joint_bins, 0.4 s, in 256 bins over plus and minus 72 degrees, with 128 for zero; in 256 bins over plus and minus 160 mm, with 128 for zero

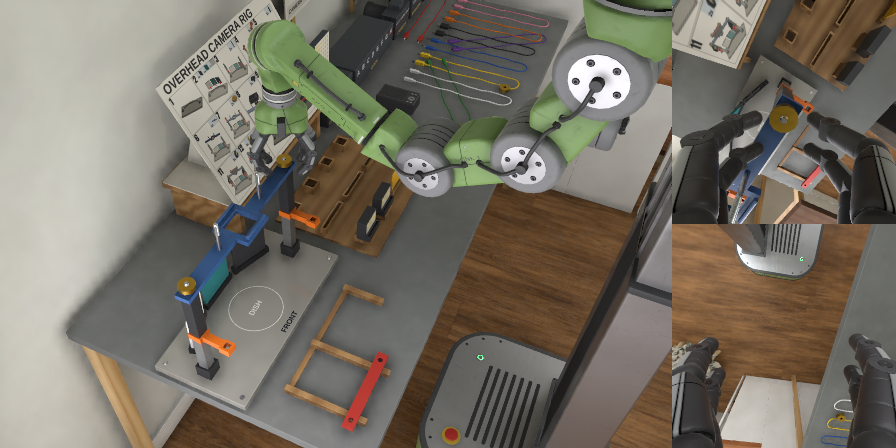R joints 89 -53 41 115 134 128 35, 84 -368 191, 0 0 -100, 98 17 0, 126, tips 18 -74 147, 18 74 147, -18 74 147, -18 -74 147. L joints -7 20 26 70 114 154 150, 573 142 283, 0 0 -100, -87 -49 0, 44, tips 19 30 147, 18 -30 146, -18 -30 147, -18 29 147. Torso joints 847. Base. Camera 89 952 1133, 29 -62 -73, -90 -43 0

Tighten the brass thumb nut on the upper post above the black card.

128 128 128 128 128 128 128 255 128 128 128 128 128 128 128 128 128 128 128 128 128 128 126 130 126 131 139 89 128 128 128 128 128 128 128 128 128 128 128 128 128 128 128 128
